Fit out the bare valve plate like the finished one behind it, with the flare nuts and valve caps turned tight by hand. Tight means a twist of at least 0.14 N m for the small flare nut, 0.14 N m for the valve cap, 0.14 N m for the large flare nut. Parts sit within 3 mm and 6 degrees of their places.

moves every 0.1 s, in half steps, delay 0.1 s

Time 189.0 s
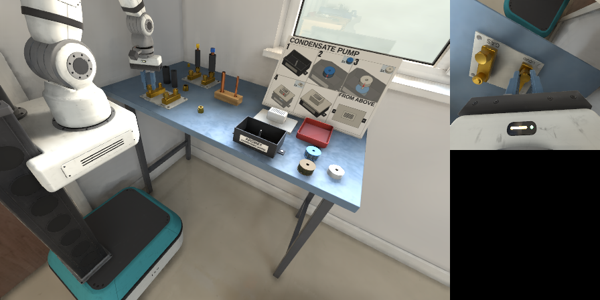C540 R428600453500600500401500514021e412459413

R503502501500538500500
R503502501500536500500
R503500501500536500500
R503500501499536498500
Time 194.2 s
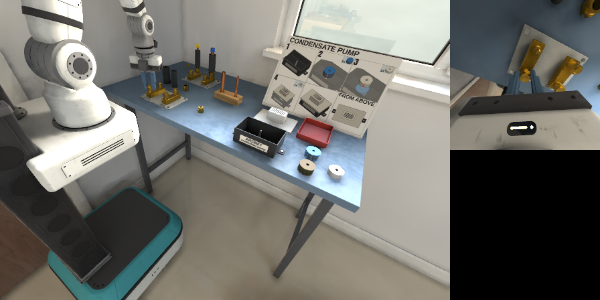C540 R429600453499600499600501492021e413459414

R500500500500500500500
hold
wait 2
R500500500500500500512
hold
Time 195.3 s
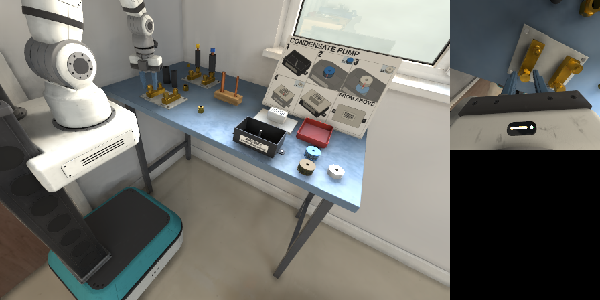C540 R429600453499600499600501492033e412459414

R502500499500416500500
R501500502500396500500
R501500502500394500500
R500500500500394500500
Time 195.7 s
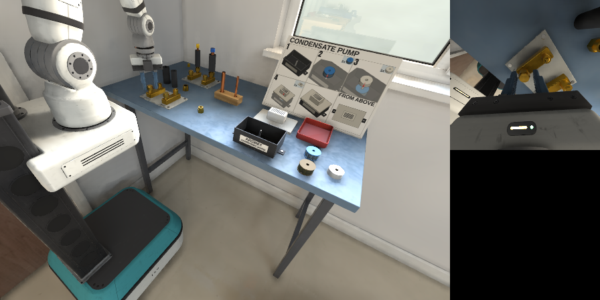C540 R430600454500600499584501554033e413459414

R500500500500396500500
R500500500500396500500
R500500500500394500500
R502500499500394500500
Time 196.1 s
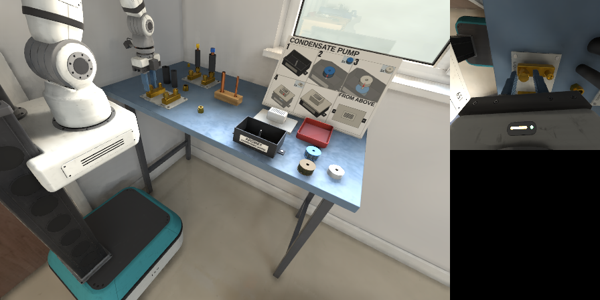C540 R430600455501600499515501599033e413459414

R502500499500396500500
R502500499500396500500
R500500500498394501500
R500500500498394501500
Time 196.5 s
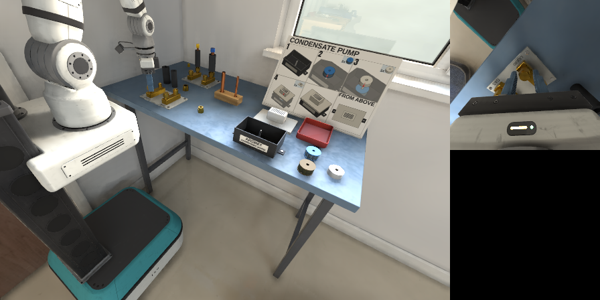C540 R429600455501600499444501583033e413459414

R500498500500396500500
R499498498500396500500
R499498498500394500500
R498500501500394500500
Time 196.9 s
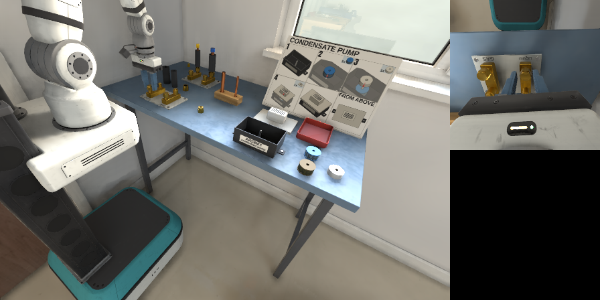C540 R429600454501600500405501532033e413459414

R500500500500396500500
R500500500500396500500
R500500500500394500500
R500500500500394500500
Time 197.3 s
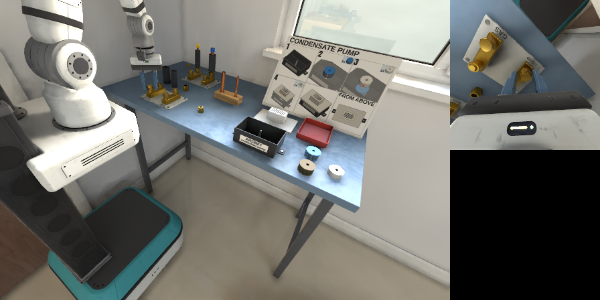C540 R428600454501600501409501459033e413459414

R500500500500396500500
R500500500500396500500
R498500501500396500500
R498500501500394500500
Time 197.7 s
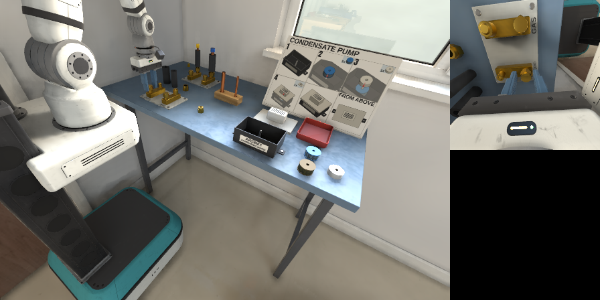C540 R428600453500600501470501405033e413459414

R500500500500396500500
R500500500500406500500
R499500498500420500500
R499498498500442500500
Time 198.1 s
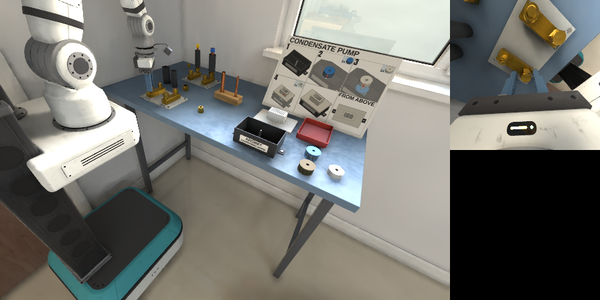C540 R429600453499600500527501404033e413459414

R500498500500462500500
R501498502500482500500
R501500502500494500500
R500500500
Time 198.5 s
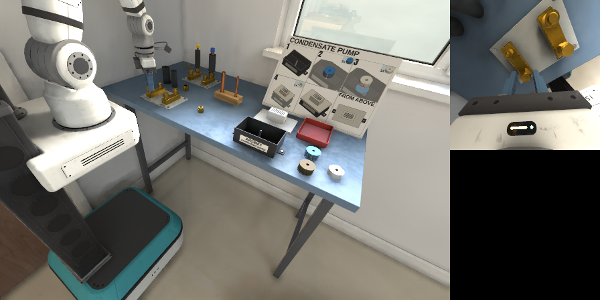C540 R429600453499600500543500410033e412459414

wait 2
R501500497
R500502496500500500496
R500502496
hold
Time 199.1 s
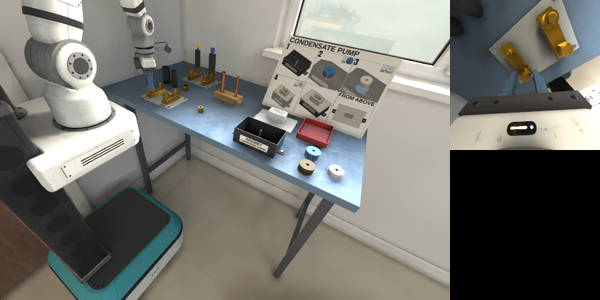C540 R429600453499600500543501410029e413459414

R500500500500500500496
hold
R500498500500500500496
hold
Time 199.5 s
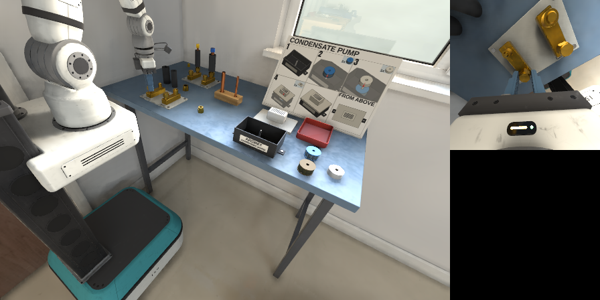C540 R429600453499600500543501410022e413459414

R501498497500500500496
R501500497
hold
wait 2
R501500497500514500500
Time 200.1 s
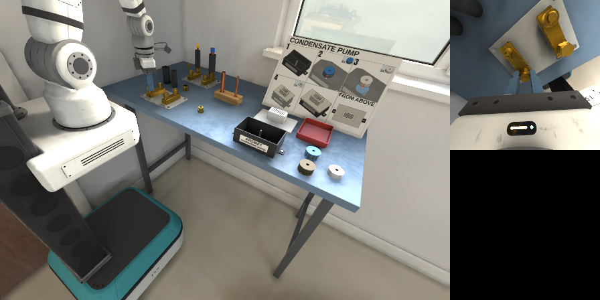C540 R429600453499600500543501409021e413459414

R501500497500536500500
R501502497500554500500
R501502497500560500500
R501502497500562500500
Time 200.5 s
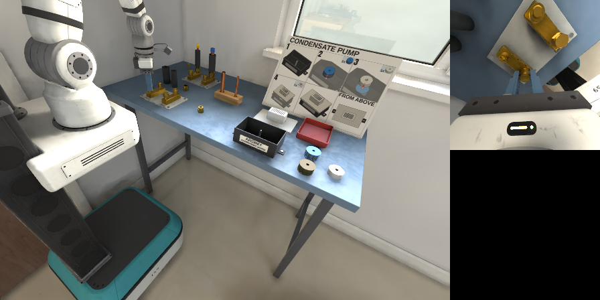C540 R429600453499600501512501401021e413459414

R501502497500562500500
R501502497500562500500
R501502497498562501500
R501502497498562501500
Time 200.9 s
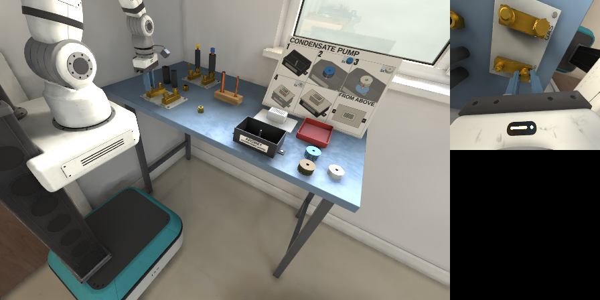C540 R428600453500600501469501405021e413459414

R501502497500562500500
R501502497500562500500
R501502497500562500500
R501502497500562500500
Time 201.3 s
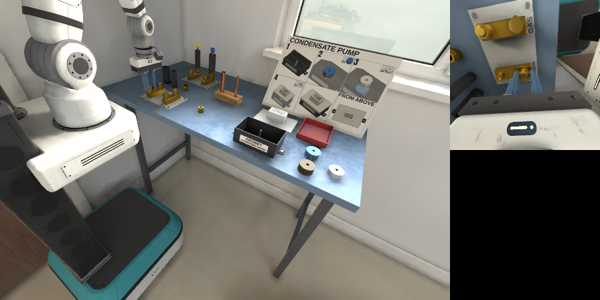C540 R428600453500600501432501427021e413459414

R501502497498562501500
R501502497498562501500
R501500497500562500500
R502502499499562498500
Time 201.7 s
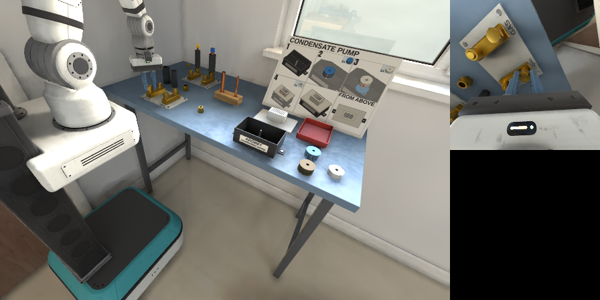C540 R428600453500600501407501462021e413459414

R502502499499562498500
R502502499500562500500
R502502499500562500500
R502500499500562500500
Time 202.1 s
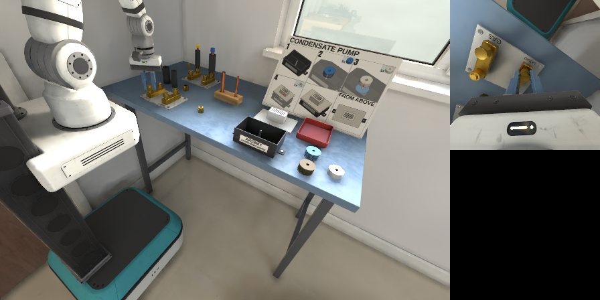C540 R428601454501600501400501505021e413459414

R502502499500562500500
R502502499500562500500
R502502499500562500500
R502500499500562500500
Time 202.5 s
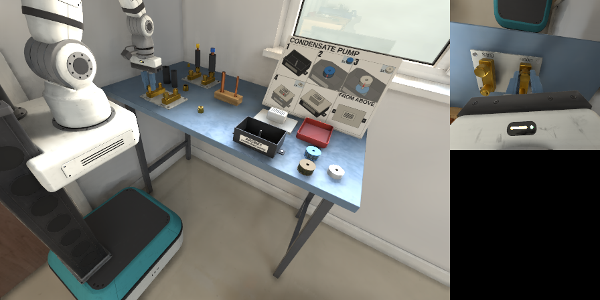C540 R428601454501600500412500547021e413459414

R502502499500562500500
R502502499500562500500
R502502499500562500500
R502500499500562500500
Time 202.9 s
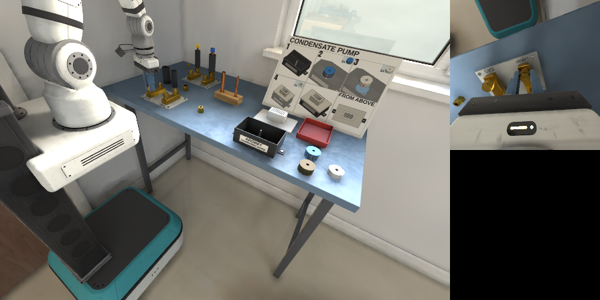C540 R429601454501600500444500583021e413459414

R502502499500562500500
R502502499500562500500
R502502499500562500500
R502500499500564500500
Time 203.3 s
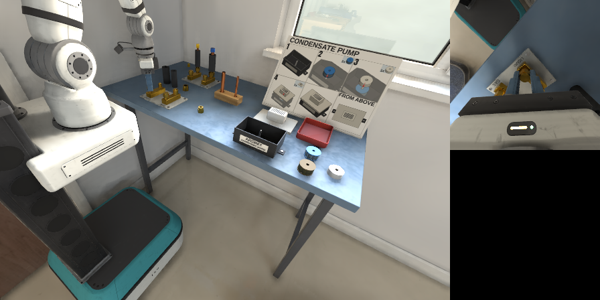C540 R429601454501600500484500599021e413459414

R502502499500562500500
R502502499500562500500
R502502499500562500500
R502500499500562500500
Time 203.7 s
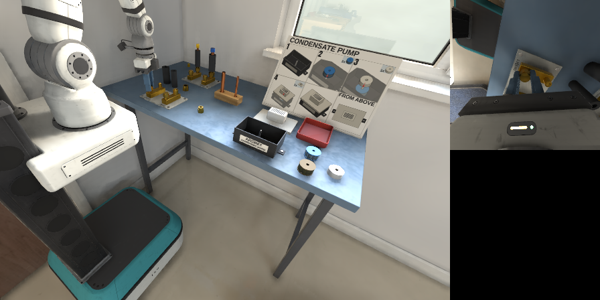C540 R429601454500600499522500597021e413459414

R501502497500562500500
R501502497500562500500
R501502497500562500500
R501502497500562500500
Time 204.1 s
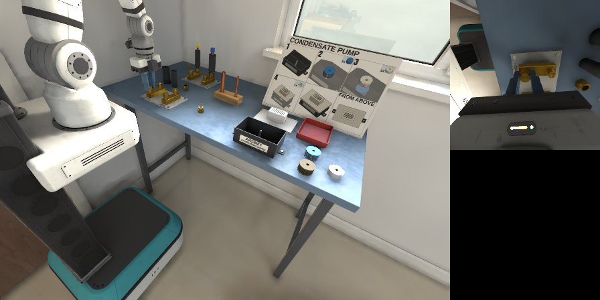C540 R429601454500600499566500576021e413459414

R501500497500562500500
R501502497500562500500
R501502497500562500500
R501502497498562501500
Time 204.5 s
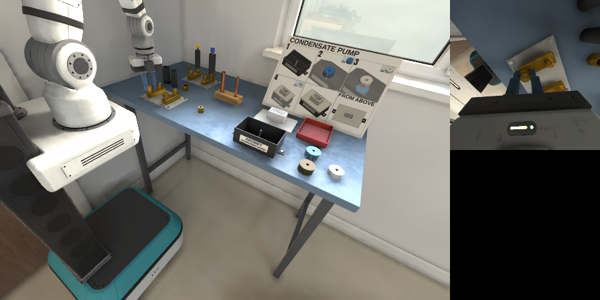C540 R429601454500600499591500541021e413459414

R501502497498562501500
R501502497500562500500
R501500497500562500500
R501500497500550500500
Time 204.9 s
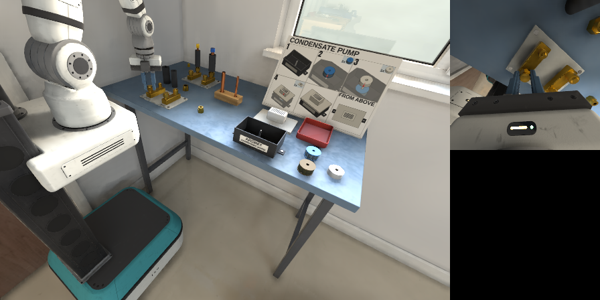C540 R429601453499600500600501504021e413459414

R501500497500526500500
hold
hold
R500500500
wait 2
